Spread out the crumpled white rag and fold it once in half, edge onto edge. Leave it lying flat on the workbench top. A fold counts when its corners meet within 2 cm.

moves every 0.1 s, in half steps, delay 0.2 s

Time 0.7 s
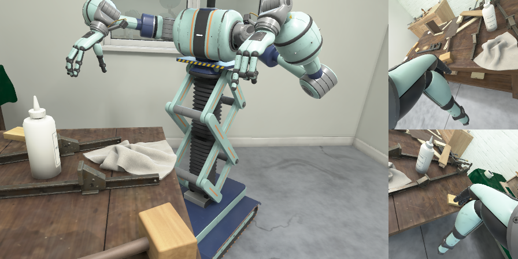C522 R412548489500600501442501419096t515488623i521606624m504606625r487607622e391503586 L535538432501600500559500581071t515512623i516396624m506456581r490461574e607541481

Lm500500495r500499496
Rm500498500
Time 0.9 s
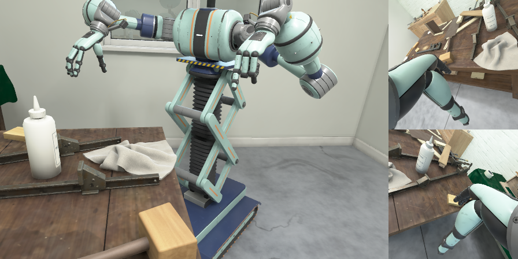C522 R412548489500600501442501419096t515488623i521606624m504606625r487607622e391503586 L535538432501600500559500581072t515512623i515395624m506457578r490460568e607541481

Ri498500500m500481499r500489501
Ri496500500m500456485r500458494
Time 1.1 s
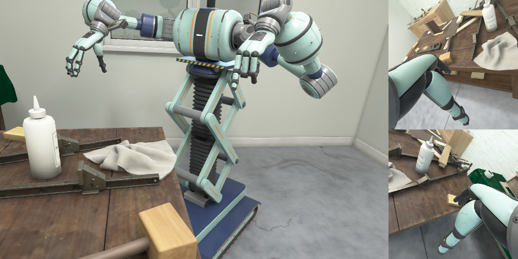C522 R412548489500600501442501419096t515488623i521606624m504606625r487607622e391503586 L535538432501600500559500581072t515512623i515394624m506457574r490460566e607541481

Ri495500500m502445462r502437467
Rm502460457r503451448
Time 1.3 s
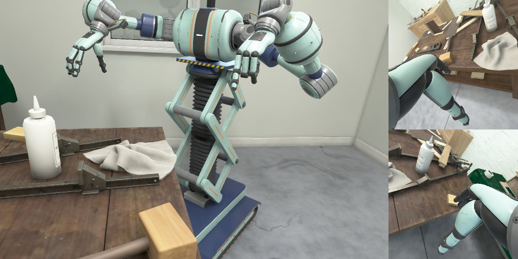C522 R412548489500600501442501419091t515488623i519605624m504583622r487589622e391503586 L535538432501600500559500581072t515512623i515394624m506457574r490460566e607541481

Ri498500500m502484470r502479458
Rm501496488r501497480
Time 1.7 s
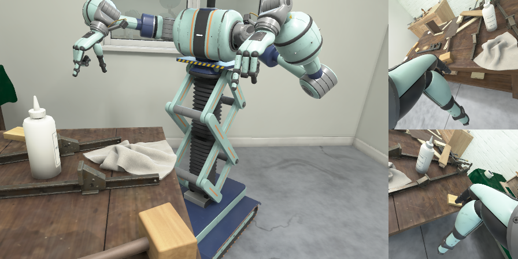C522 R412548489500600501442501419072t515488623i515605624m506544579r490540571e391503586 L535538432501600500559500581072t515512623i515394624m506457574r490460566e607541481

R503504503 L503504503
R503516503e505524486 L503516503e481522490
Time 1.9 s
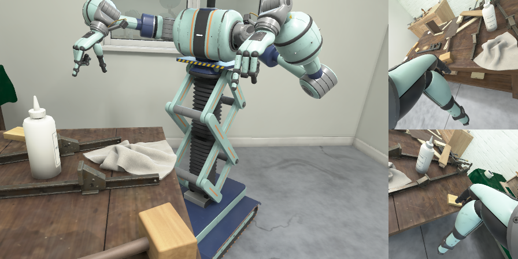C522 R412548489500600501442501419072t515488623i515605624m506543576r490540568e391503586 L535538432501600500559500581072t515512623i515394624m506457574r490460566e607541481

R501532504e505542486 L503532503e481540490
R501546502e505554486 L503548503e483552492
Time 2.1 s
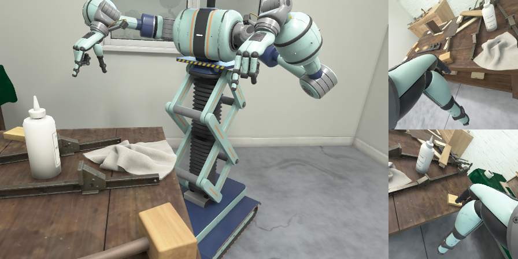C522 R412549489500600501442501419072t515488623i515606624m506544574r490540566e391504586 L535539432501600500559500581072t515512623i515394624m506457574r490460566e607543482

R500552500e503556487 L502554501e486552495
R502546501e505550486 L502546501e486548493
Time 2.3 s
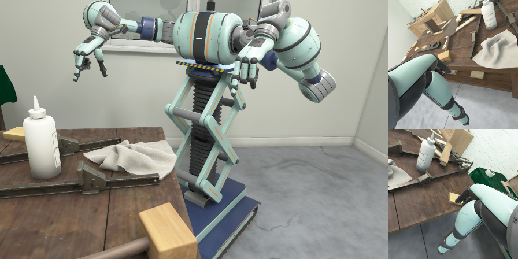C522 R412555489500600501442501419072t515488623i515606624m506544574r490540566e391510586 L535545432501600500559500581072t515512623i515394624m506457574r490460566e607548482

R503538503e505548488 L503540503e483546492
R503534503e505548488 L503536503e483544490
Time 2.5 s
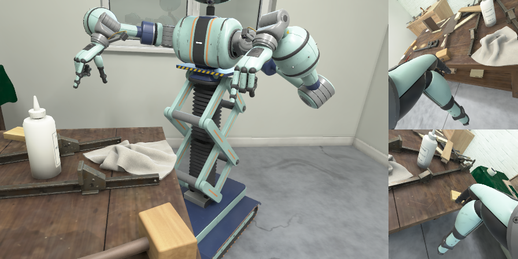C522 R412560489501600501442501419072t515488623i515606624m506544574r490540566e391514586 L535550432501600500559500581072t515512623i515394624m506457574r490460566e608552482

R503534503e505546488 L503534503e480544489
R501524502e505540488 L503526503e478538487
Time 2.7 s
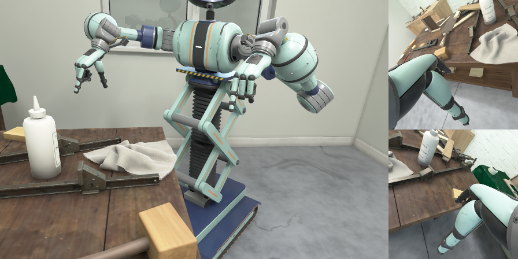C522 R412564489500600501442501419072t515488623i515606624m506544574r490540566e391519586 L535554432501600500559500581072t515512623i515394624m506457574r490460566e608557482

R501510502 L503512503e480524489
hold
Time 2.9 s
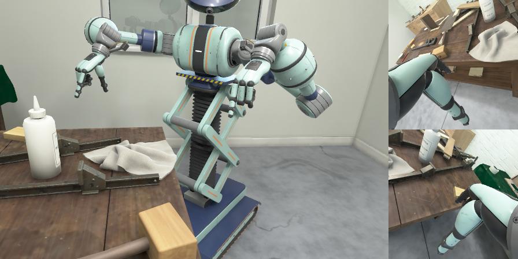C522 R412568489500600501442501419072t515488623i515606624m506544574r490540566e391523586 L535558432501600500559500581072t515512623i515394624m506457574r490460566e607561481

hold
hold
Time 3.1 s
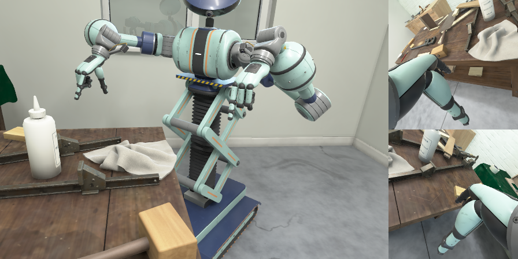C522 R412567489500600501442501419072t515488623i515606624m506544574r490540566e391523586 L535558432501600500559500581072t515512623i515394624m506457574r490460566e607561481

hold
R515502496497500503500t500502501i500498501 L495504497497504503500t500498501i500502501
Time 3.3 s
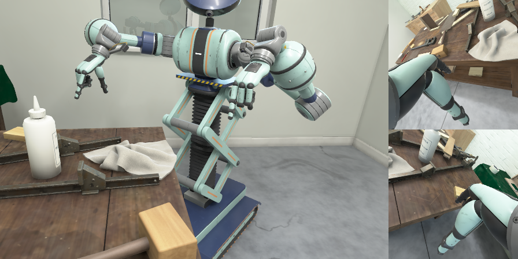C522 R412567489500600501442501419072t515488623i515606624m506544574r490540566e391523586 L535558432501600500559500581072t515512623i515394624m506457574r490460566e607561481

R532504490493502506500t500505501i500495501 L485510491496508507500t500499500i500501500
R557508481488502509500t500508501i500492501 L473518484493514512500t500490503i500509503m500500499r500500499
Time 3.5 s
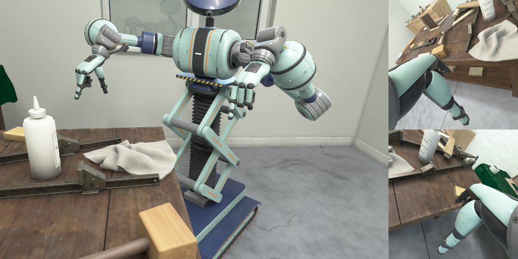C522 R413568489500600500442500419071t515488623i515605624m506544574r490540566e391523586 L535558431500600499560501580071t515512623i515395624m506457574r490460566e607561481

R575510472485504512500t500510501i500492501 L462524475488520518500t500497501i500501500m500500501r500501500
R588514467481504515500t500511500i500493499 L455528470487524522500t500498501i500499500m500500501r500500501
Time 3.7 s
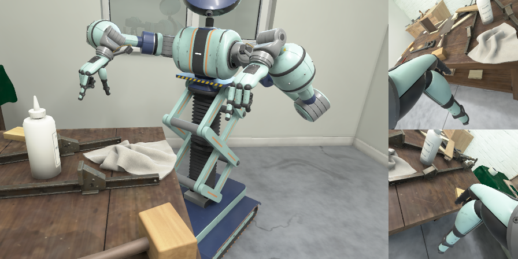C522 R418568486497600496441495419064t515492624i515597626m506544574r490540566e392524582 L532560430496600497563505577066t515509624i515400626m506457574r490460566e606564482

R594514463481504515500t500508500 L453530469487524522500r500500501
R594514465479504516500 L451530469485524522500
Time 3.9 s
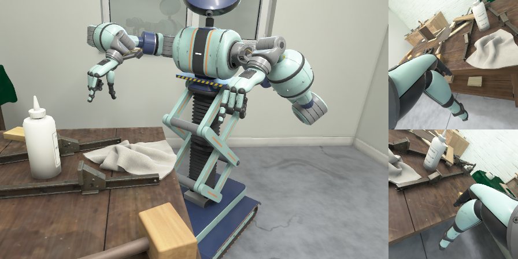C522 R427570482491599489440486421053t515499626i515592628m506544574r490540566e396524575 L526562426488599493569514571064t515507625i515400625m506457575r490460566e604568483

R594516465479504516500t500499499i500502499 L451530469485524522500
R594516465479504516500t500501500i500498500 L451530469485524522500
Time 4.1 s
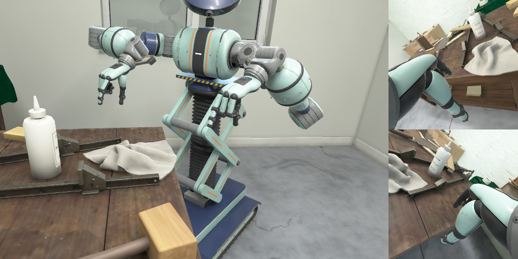C522 R436571478485597482440477423048t515504625i515590626m506544574r490540566e401525567 L520566422480597489574523563065t515507625i515399625m506457575r490460566e602572483

R594514463481504515500t500503500i500497500 L450530467485526522500
R594514463482504517500t500513500i500487500m500500498r500500498 L450530467486526524500
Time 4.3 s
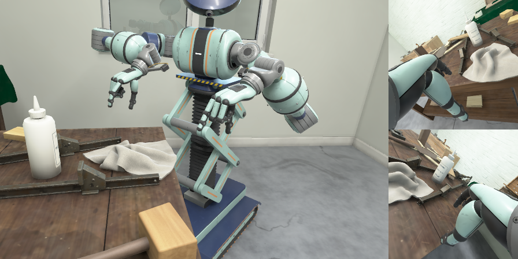C522 R446573474479595476441468426049t515503625i515590625m506544574r490540566e408526559 L514569419471595487577532555065t515507624i515399625m506457575r490460566e598576484

R594516463480504518500t500501500i500499500m500500501r500501500e589510429 L450530467486524524500
R594516465479504516500t500498500m500500501r500500501e596522434 L451530469485524522500
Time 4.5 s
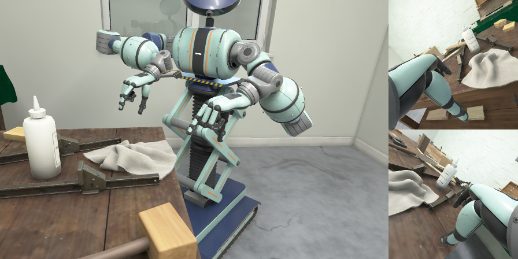C522 R455575469473591470442460430042t515507625i515585625m506544574r490540566e417527550 L509572415461591485579541546065t515507624i515399625m506457575r490460566e594580484

R592514464479504516500r500500501e589554444 L451530469485524522500
R588518467481504515500e589568454 L451530469485524522500e448508491
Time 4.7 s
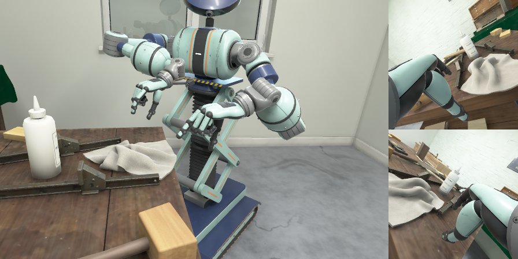C522 R465576465467587463443451434042t515508625i515586626m506544574r490540566e427528543 L503576411453587485579549536065t515507624i515399625m506457575r490460566e589583484

R581526471483502515500e588556465 L456536472487522520500e418510486
R562534478487502512500 L471540476489516513500
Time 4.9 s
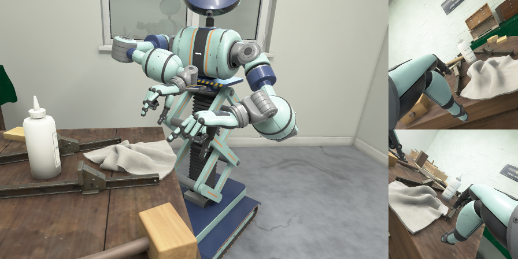C522 R474578461462582458445443438045t515506625i515587625m506544574r490540566e437535538 L497579408444582485577558526065t515507624i515399625m506457575r490460566e584584483

R540544486489500507500 L477550490494510510500
R517556495 L491556496497504505500
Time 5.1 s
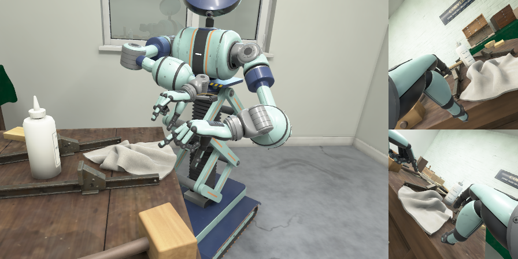C522 R481581458457578454448438442045t515506625i515587625m506544574r490540566e446539535 L493583405439578486576563519065t515507624i515399625m506457575r490460566e576586483

R506556500498500501500 L497556503
R502544501 L503544503
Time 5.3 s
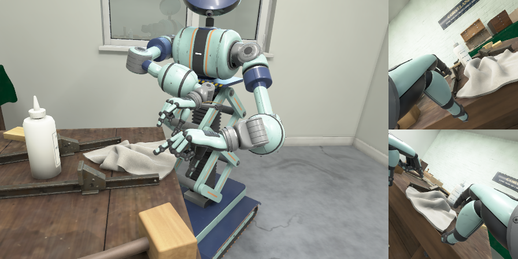C522 R484587457457577453449436443045t515506625i515587625m506544574r490540566e449542534 L491589404437577487575564517065t515507624i515399625m506457575r490460566e573588484

R501528502 L503528503
R501514504 L502512501
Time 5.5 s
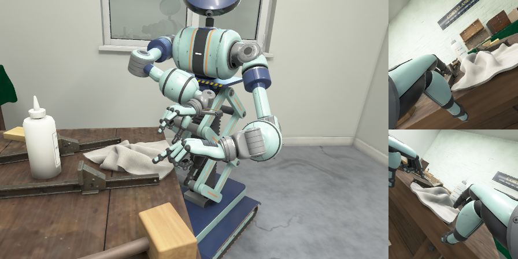C522 R484592457456576453448435444045t515506625i515587625m506544574r490540566e451544534 L491595404437576487575565517065t515507624i515399625m506457575r490460566e573590485

R501504504
hold
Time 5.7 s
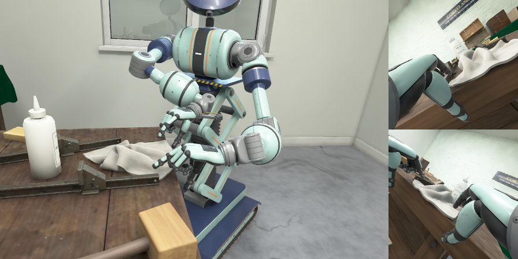C522 R484594457456576453448436444045t515506625i515587625m506544574r490540566e451545534 L491596404437576487575565517065t515507624i515399625m506457575r490460566e572590486

hold
hold
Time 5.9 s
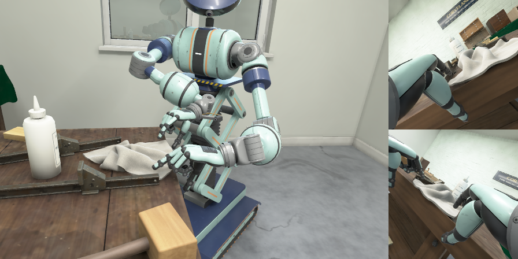C522 R484595457456577453448436444045t515506625i515587625m506544574r490540566e451545534 L491597404437576486575564517065t515507624i515399625m506457575r490460566e572590486

hold
R501496504 L503496505
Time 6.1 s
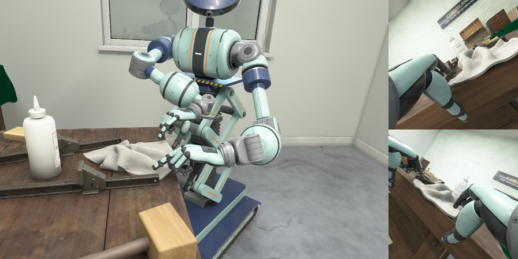C522 R484595457457577453448436444045t515506625i515587625m506544574r490540566e451545534 L491596404437576486575564517065t515507624i515399625m506457575r490460566e572590486

hold
L503496505
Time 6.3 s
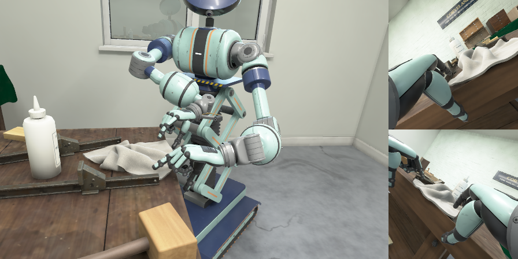C522 R484594457457577453448436443045t515506625i515587625m506544574r490540566e451545534 L491596404437577486575564517065t515507624i515399625m506457575r490460566e572590486

hold
hold
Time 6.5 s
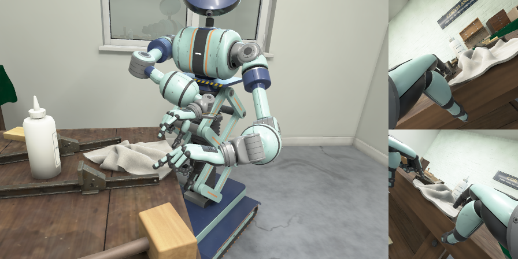C522 R484594457457577453448436444045t515506625i515587625m506544574r490540566e451545534 L491596404437577486575564517065t515507624i515399625m506457575r490460566e573590486

R500508500t500501500i500498500 L501508502t500499500i500501500
R500516500t500505500i500495500 L498520501t500495500i500505500
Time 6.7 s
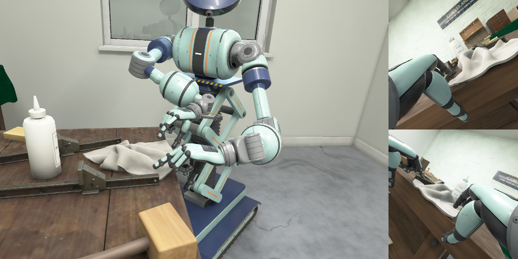C522 R484594457457577453448436444045t515506625i515587625m506544574r490540566e451545534 L491596404437577486575564517065t515507624i515399625m506457575r490460566e573591486

R498520499t500508500i500492500 L496524501t500492500i500508500
R498516499t500510500i500490500 L497518503t500490500i500509500
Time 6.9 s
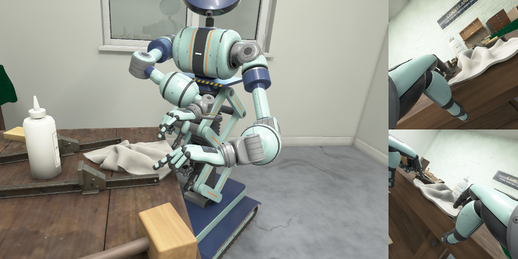C522 R483596457457577453448436443042t515507625i516585625m506544574r490540566e451546534 L491598404437577486575564517061t515505625i515401626m506457575r490460566e572591486

R498508501t500509500i500495500 Lt500490500i500510500
R501500502t500502500i500495500 L503498503t500490500i500511500
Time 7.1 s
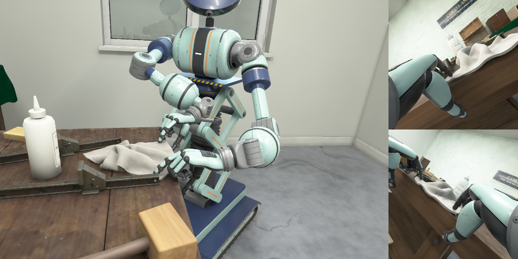C522 R483598456456576453448436444034t515513625i515580625m506544574r490540566e452546534 L491601404437576486575565517052t515499625i515407625m506457575r490460566e571591486

R501498504t500502500i499500500 L507498502t500490499i500513500
R503498505t500502500i500495500 L511498503t500490499i500500501
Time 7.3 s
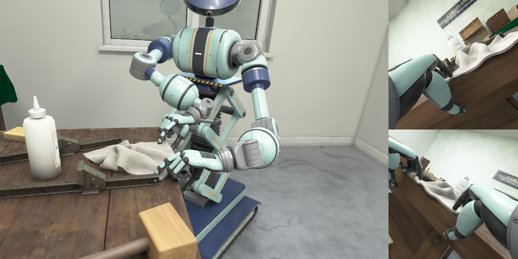C522 R483598456456576452448435444030t515517625i515580626m506544574r490540566e452546534 L491600404437576486574565517045t515493625i515409625m506457575r490460566e571591486

R504498507t501514498i502484498m500500497r500500498 L517498504499500498500t500499500i500505501
R506496509t500501500i500497500m500499500r501500500 L522498505t500490499i501518499m500500498r500500498
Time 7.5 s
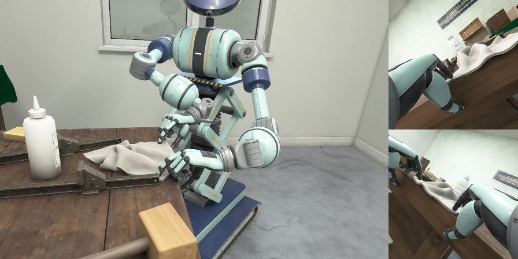C522 R483598457456576452448436444029t515517625i515580626m506544574r490540566e452546534 L491600404437576486574565517037t515486624i515411625m506457575r490460566e572591487

R507498513t500505499i500494499m500499500r501500500 L522494505t500500501i500504500m500500499r500500499
R510500514t499494501i499500500m500500501r500500501 L522496507t500498500i500496499
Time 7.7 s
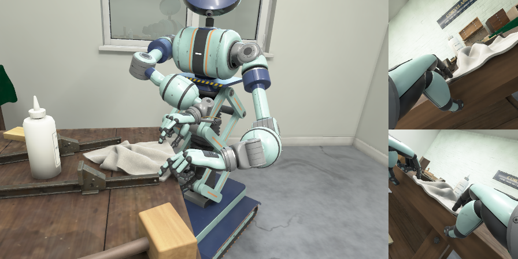C522 R483597457456576452448435444020t516525624i516575625m506544573r490540565e451546534 L493599404437576486575565516035t515485624i515414626m506456574r490460566e573591487

R509500512i500499500 L522500505t500495500i501508500
R509500512i500499500 L522496505t501480496i502525497m500500498r500500498
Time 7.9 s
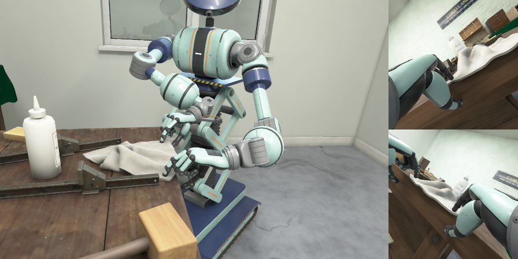C522 R484597459456576452448435444021t515523624i515576625m506543574r491540566e452546534 L496599405437577486575564516033t515483624i515413625m506457574r490460565e575592487

R507500513t500498500i500497500 L518492506t500501500i500502500m500500501r500500501
R507500511 L516496504t500496499i500507499m500500501r500500501
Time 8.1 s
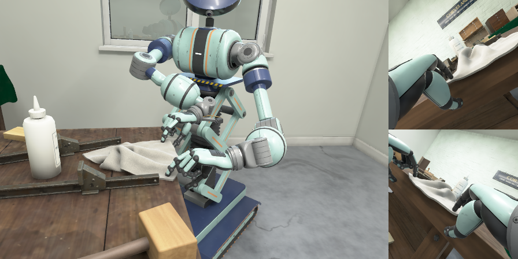C522 R485597460457576452448436444026t515519625i515577625m506543574r490540566e452546534 L498599405437576486575565516022t515475624i515420625m506456573r490460565e576592488

Ri500496500 L509500502t499510502i499502501
R503500503 L504496501
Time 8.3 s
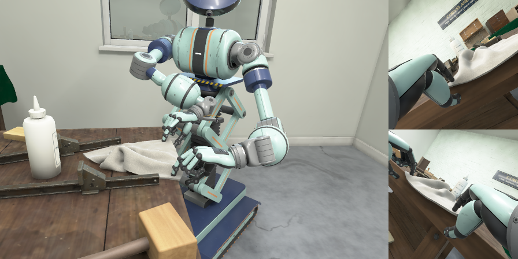C522 R486597461456576452448435444027t515519625i515577626m506543574r490540566e452546534 L499598405437577486575564516022t515476624i515421625m506457574r490460566e577592488

Ri501495500 Li500504500
Li500504500
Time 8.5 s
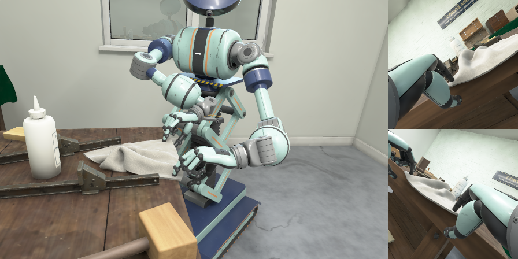C522 R486597461456576452448435444027t515518625i514577626m506543574r490540566e452546534 L499598405437577486575564516024t515479624i515423626m506457574r490460566e578592488

Ri501495499
Li500504500
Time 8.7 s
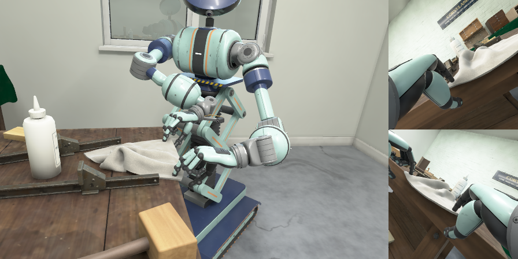C522 R486597461456576452448435444027t515519625i515577626m506543574r490540566e452546534 L499598405437577486575564516026t515481625i515424626m506457574r490460566e578592488

Rt500502500i500497500 Lt500497499i500505499
R502500501499500502500t500505500i500499500 L502498501499500504500t500494500i500507500
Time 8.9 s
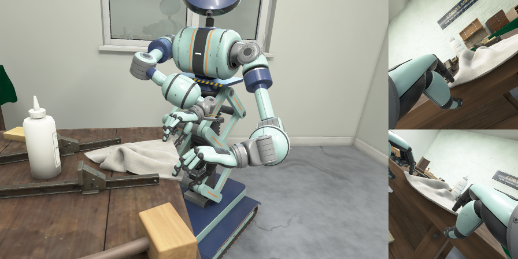C522 R486597461456576452448435444026t515519625i515576625m506543574r490540566e452546534 L499598405437577486575564516026t515481625i515424626m506457574r490460566e578592488

R502498499495500505500t500505500i500499500 L502498501498500507500i500507500
R502498499493500506500t500505500i500499500 L501498502498500509500t500496500i500507500
